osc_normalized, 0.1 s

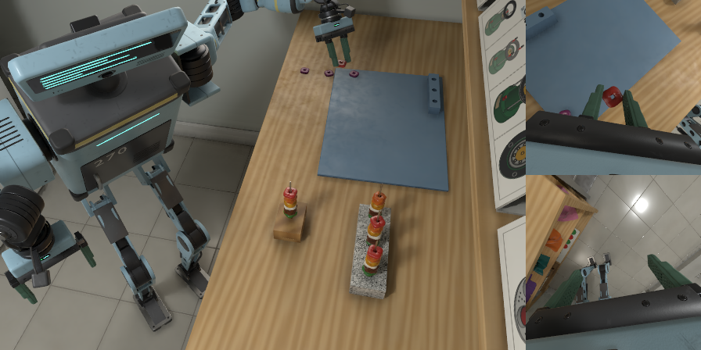R 431 -291 243, 0 0 -100, 0 -100 0, 110. L 211 684 149, 56 -13 -82, -22 -97 0, 33. Base. Camera 1048 -246 1055, -53 38 -76, 62 78 -4

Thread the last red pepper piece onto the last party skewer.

[0.000, 0.000, 0.000, 0.000, 0.000, 0.000, -1.00, 0.134, -0.065, 0.028, 0.000, -0.002, 0.037, 0.56, 0.000, 0.000, 0.000]
